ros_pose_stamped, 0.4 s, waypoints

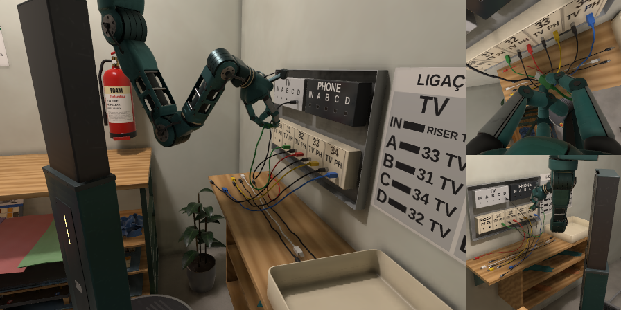R 299 -403 341, 48 -24 -84, -88 -7 -48, 23, tips 0 29 106, 12 7 153, -14 8 154. Base. Camera -421 -826 493, 75 60 -30, 63 -78 1
pose: {position: {x: 0.2994, y: -0.4033, z: 0.3414}, orientation: {x: -0.680, y: 0.677, z: -0.266, w: 0.087}}
gripper: {position: 0.0230}
thumb: {thumb_x: 0.0000, thumb_y: 0.0294, thumb_z: 0.1065}
index: {index_x: 0.0122, index_y: 0.0070, index_z: 0.1526}
middle: {middle_x: -0.0138, middle_y: 0.0080, middle_z: 0.1541}
base: {forward: 0.0000, left: 0.0000, turn_left: 0.000}

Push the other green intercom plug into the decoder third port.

pose: {position: {x: 0.3015, y: -0.5085, z: 0.3840}, orientation: {x: -0.479, y: 0.827, z: -0.275, w: 0.104}}
gripper: {position: 0.0084}
index: {index_x: -0.0042, index_y: -0.0021, index_z: 0.1428}
middle: {middle_x: 0.0014, middle_y: -0.0011, middle_z: 0.1459}
